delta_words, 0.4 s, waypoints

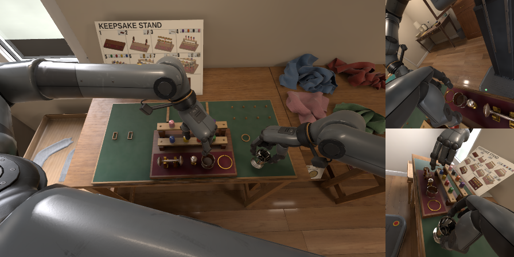R 223 533 234, -11 98 -18, -76 3 64, 22, tips 16 19 123, 26 71 125, 6 44 65, -13 41 57. L 13 482 250, -1 100 1, -77 -1 63, 36, tips 17 -10 124, 27 -82 125, 6 -43 75, -13 -40 66. Base. Head 14 58. Camera 636, 0 85 53, 100 0 0

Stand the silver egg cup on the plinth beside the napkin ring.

R left 89 up 6 away 8 ccw 11 close 15t502510498i499490498m500501498r500500500 L left 58 away 11 tipaway 0 open 1t500501500i500500500m500499499r500499499 B500500500
